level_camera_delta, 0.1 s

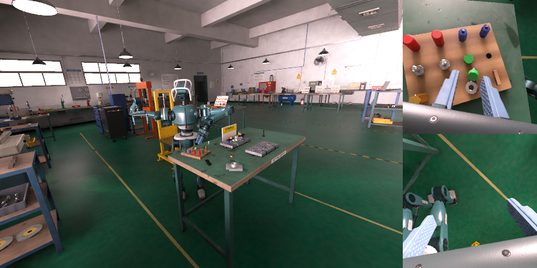R -587 301 1553, 0 100 0, -99 0 -12, 110. L -56 478 1409, -51 82 -27, -48 -1 88, 34. Base. Camera 568, -2 27 96, 100 6 0

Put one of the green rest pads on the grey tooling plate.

R500500500 L485508501494516511500 B500500500
